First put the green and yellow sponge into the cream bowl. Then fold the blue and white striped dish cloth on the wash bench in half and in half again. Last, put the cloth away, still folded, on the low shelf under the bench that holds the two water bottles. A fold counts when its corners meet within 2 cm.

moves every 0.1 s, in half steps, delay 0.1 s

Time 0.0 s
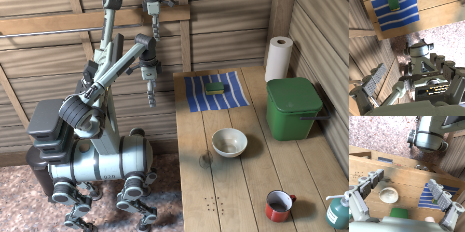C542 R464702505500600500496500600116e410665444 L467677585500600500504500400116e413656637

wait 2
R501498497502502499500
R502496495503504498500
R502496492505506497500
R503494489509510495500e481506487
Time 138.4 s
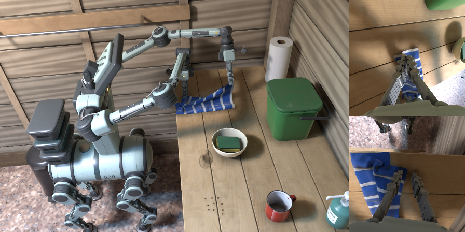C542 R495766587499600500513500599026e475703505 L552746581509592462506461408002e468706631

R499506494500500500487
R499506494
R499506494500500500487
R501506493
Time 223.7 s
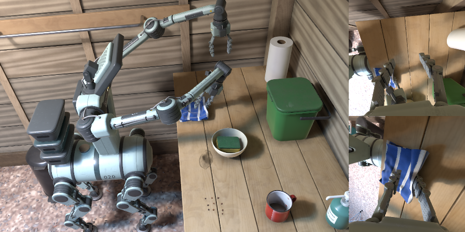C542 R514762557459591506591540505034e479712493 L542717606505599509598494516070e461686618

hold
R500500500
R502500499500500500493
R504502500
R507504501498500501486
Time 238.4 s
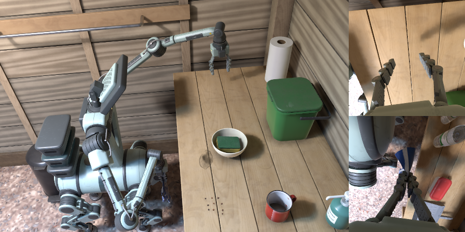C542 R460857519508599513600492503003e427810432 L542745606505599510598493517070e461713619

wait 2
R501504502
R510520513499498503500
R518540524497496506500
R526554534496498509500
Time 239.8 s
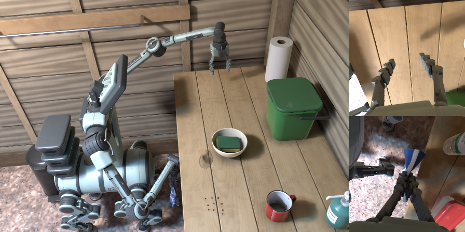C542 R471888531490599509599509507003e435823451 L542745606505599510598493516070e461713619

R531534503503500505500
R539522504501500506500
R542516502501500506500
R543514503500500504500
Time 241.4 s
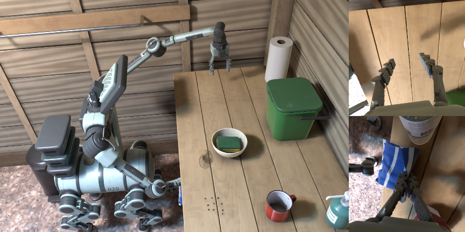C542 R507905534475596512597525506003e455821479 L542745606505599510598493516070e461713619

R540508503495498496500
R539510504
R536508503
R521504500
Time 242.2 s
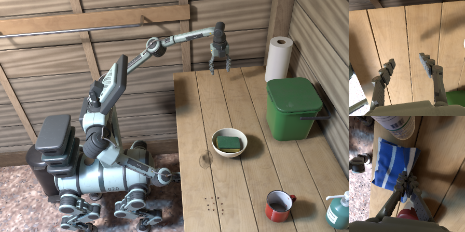C542 R517908534477597509597523507003e462816492 L542745606505599510598493517070e461713619

R504502500500500500511
R510502501499500498533
R513492502498500492500
R514482501497500486500
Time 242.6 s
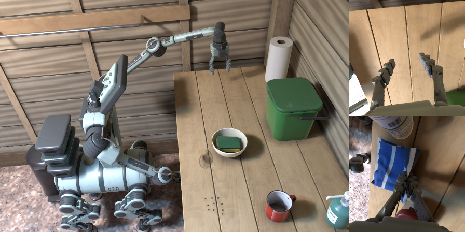C542 R518908535478597509597521506003e462816493 L542745606505599510598493517070e461713619

R519482501496500481500
R523490503499500478500
R526502501501500477500
R525512500502500478500
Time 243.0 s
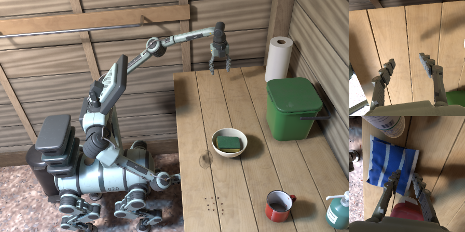C542 R524905535496600507600504506036e460817485 L542745606505599510598493517070e461713619

R520518503502500483500
R514518501501500486500
R504498500501500490500e487510485
R496474497501500493500
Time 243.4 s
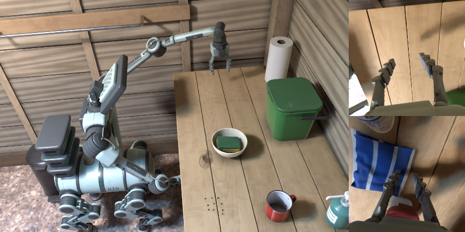C542 R527908535506600508600494506036e458819484 L542745606505599510598493516070e461713619

R495464498
R493468499500500496500
R496482500
R497496499
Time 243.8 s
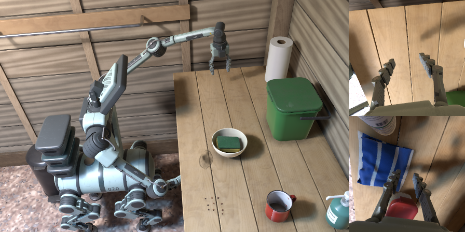C542 R526901535510599508599489506036e457819477 L542745606505599510598493517070e461713619

hold
hold
R493498499499492503520
R485496497499482503500
R476494495498474501500
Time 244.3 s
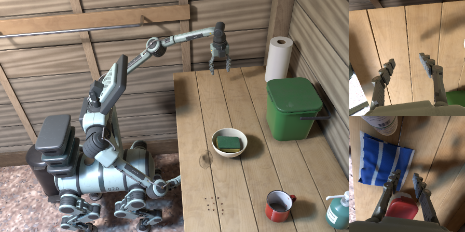C542 R524900535509599508599490511036e456819475 L542745606505599510598493517070e461713619

R471494493497468504500
R469492494497466504500
R469492494499466503500
R469494494497466504500
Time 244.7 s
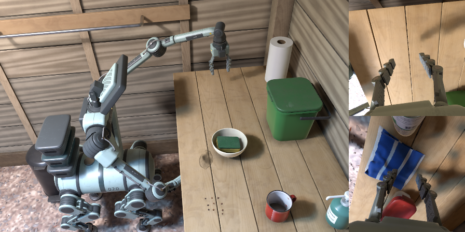C542 R519899534506600508595492531056e456818471 L542745606505599510598493517070e461713619

R470496496497466504500
R471496498497466504500
R472498500497466504500
R470502501499466503500
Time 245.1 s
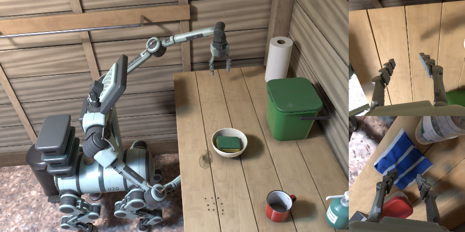C542 R512898533502600507583495556056e455817467 L542745606505599510598493517070e461713619

R469504501498468501500
R467506507498468501500e493506495
R466508510497466499500
R466512510499466498500
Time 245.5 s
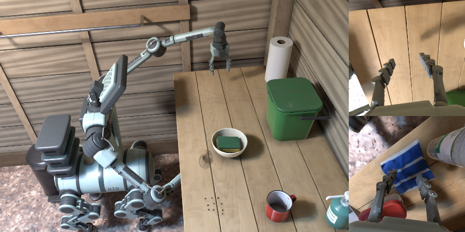C542 R505898534499600506566496575056e454817465 L542745606505599510598493517070e461713619

R466516512499466498500
R467518514499466498500
R468518516499466498500
R468518516499466498500
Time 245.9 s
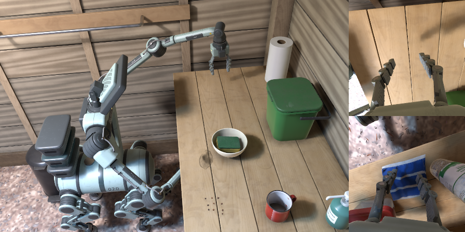C542 R497902536499600505543496590056e453818465 L542745606505599510598493516070e461713618

R470518517499468498500
R477514513499476498500
R486508508499484498500
R493504504
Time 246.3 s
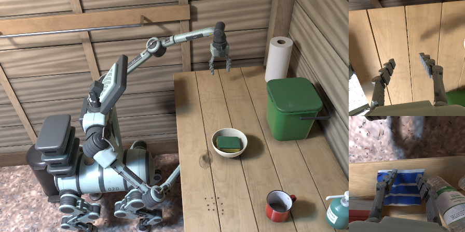C542 R491906540500600503520497598056e453819466 L542745606505599510598493516070e461713618

hold
hold
hold
R503510501
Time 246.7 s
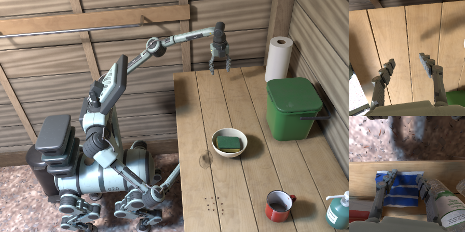C542 R490906540500600503518497598056e453819466 L542745606505599510598493517070e461713618

R505520502
R505520502
R503516501
R500514500
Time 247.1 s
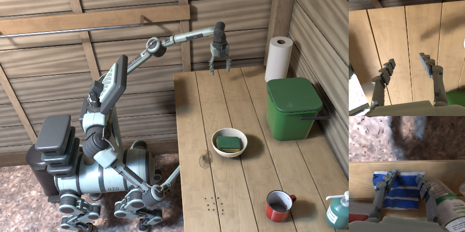C542 R491910540500600503518497598056e453820468 L542745606505599510598493517070e461713618

R500512500
hold
hold
hold
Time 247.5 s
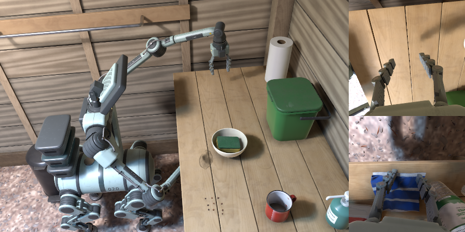C542 R491911540500600504518496598056e452820469 L542745606505599510598493516070e461713618

R500504500
R500504500500498500504
R498504501
R499506503500496500508
R498506505500494500500
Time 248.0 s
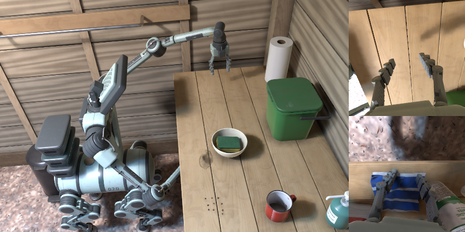C542 R491912541501600504516496599057e453820469 L542745606505599510598493516070e461713619

R497506506500494500511
R497506504500494500500
R497504504500494500500
hold
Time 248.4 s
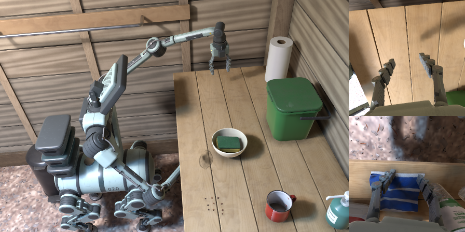C542 R491912542501600503512497599068e453820470 L542745606505599510598493517070e461713618

R498504501501498502500
hold
hold
hold
R497492499
